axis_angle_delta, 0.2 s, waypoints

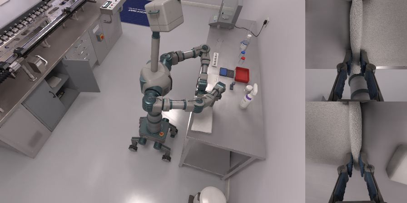R 498 118 919, -6 -14 -99, -11 98 -13, 13. L 388 106 919, 8 -12 -99, 8 -99 13, 16. Base. Camera 263 -900 2213, -17 56 -81, 95 30 0

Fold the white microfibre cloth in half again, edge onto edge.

right position: 0.1 -0.4 -0.3; rotation: -0.14 0.96 -0.25 0.1; gripper: 0.7
left position: 0.0 -0.4 -0.3; rotation: 0.86 0.51 -0.04 0.3; gripper: 0.9
base: 0.0 0.0 0.0
